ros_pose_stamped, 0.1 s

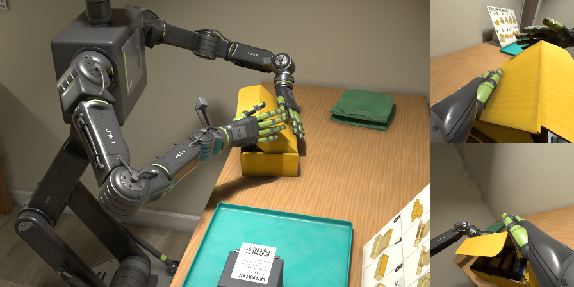R 416 3 1002, 1 94 -34, 97 7 22, 29, tips 56 104 74, 27 143 97, 5 153 102, -18 145 98, -40 123 85. L 483 147 904, -46 -43 -78, -70 71 2, 29, tips 55 -104 74, 27 -143 97, 4 -153 102, -17 -142 102, -39 -121 88. Base. Camera 528 -1366 1732, -13 85 -50, 99 14 -2
right_pose: {position: {x: 0.4156, y: 0.0026, z: 1.0024}, orientation: {x: -0.508, y: -0.641, z: -0.455, w: 0.352}}
right_gripper: {position: 0.0295}
right_thumb: {thumb_x: 0.0556, thumb_y: 0.1036, thumb_z: 0.0743}
right_index: {index_x: 0.0271, index_y: 0.1432, index_z: 0.0969}
right_middle: {middle_x: 0.0048, middle_y: 0.1530, middle_z: 0.1016}
right_ring: {ring_x: -0.0180, ring_y: 0.1450, ring_z: 0.0976}
right_little: {little_x: -0.0400, little_y: 0.1226, little_z: 0.0847}
left_pose: {position: {x: 0.4830, y: 0.1470, z: 0.9043}, orientation: {x: 0.360, y: -0.871, z: 0.119, w: 0.313}}
left_gripper: {position: 0.0292}
left_thumb: {thumb_x: 0.0555, thumb_y: -0.1040, thumb_z: 0.0742}
left_index: {index_x: 0.0271, index_y: -0.1435, index_z: 0.0966}
left_middle: {middle_x: 0.0044, middle_y: -0.1529, middle_z: 0.1023}
left_ring: {ring_x: -0.0170, ring_y: -0.1416, ring_z: 0.1017}
left_little: {little_x: -0.0395, little_y: -0.1206, little_z: 0.0882}
base: {forward: 0.0000, left: 0.0000, turn_left: 0.000}

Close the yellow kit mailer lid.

right_pose: {position: {x: 0.4029, y: 0.0037, z: 1.0193}, orientation: {x: -0.526, y: -0.669, z: -0.403, w: 0.335}}
right_gripper: {position: 0.0292}
right_thumb: {thumb_x: 0.0559, thumb_y: 0.1033, thumb_z: 0.0746}
right_middle: {middle_x: 0.0045, middle_y: 0.1530, middle_z: 0.1017}
right_ring: {ring_x: -0.0179, ring_y: 0.1451, ring_z: 0.0976}
left_pose: {position: {x: 0.4826, y: 0.1468, z: 0.9041}, orientation: {x: 0.360, y: -0.871, z: 0.119, w: 0.313}}
left_gripper: {position: 0.0287}
left_thumb: {thumb_x: 0.0557, thumb_y: -0.1037, thumb_z: 0.0742}
left_index: {index_x: 0.0266, index_y: -0.1430, index_z: 0.0975}
left_middle: {middle_x: 0.0044, middle_y: -0.1528, middle_z: 0.1026}
left_ring: {ring_x: -0.0172, ring_y: -0.1444, ring_z: 0.0976}
left_little: {little_x: -0.0394, little_y: -0.1225, little_z: 0.0843}
base: {forward: -0.0001, left: 0.0000, turn_left: -0.001}
